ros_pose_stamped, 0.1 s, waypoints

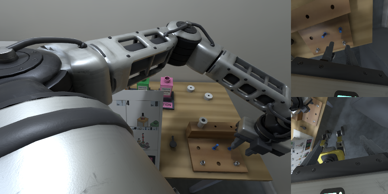R 276 -170 404, 0 0 -100, 0 -100 0, 110. L 434 -10 99, 0 1 -100, 35 -94 -1, 32. Base. Head 52 49. Camera 89 61 536, 41 52 -75, 78 -62 0
right_pose: {position: {x: 0.2765, y: -0.1697, z: 0.4038}, orientation: {x: 1.000, y: -0.001, z: 0.002, w: 0.002}}
right_gripper: {position: 0.1100}
left_pose: {position: {x: 0.4343, y: -0.0096, z: 0.0990}, orientation: {x: -0.984, y: -0.176, z: -0.001, w: 0.003}}
left_gripper: {position: 0.0322}
base: {forward: 0.0000, left: 0.0000, turn_left: 0.000}
head: {pan: 0.900, tilt: 0.850}

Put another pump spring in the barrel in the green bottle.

right_pose: {position: {x: 0.2771, y: -0.1698, z: 0.4034}, orientation: {x: 1.000, y: -0.001, z: 0.001, w: 0.001}}
left_pose: {position: {x: 0.4265, y: -0.0361, z: 0.0642}, orientation: {x: -0.984, y: -0.176, z: -0.008, w: -0.001}}
base: {forward: -0.0013, left: 0.0000, turn_left: 0.000}
head: {pan: 0.881, tilt: 0.842}
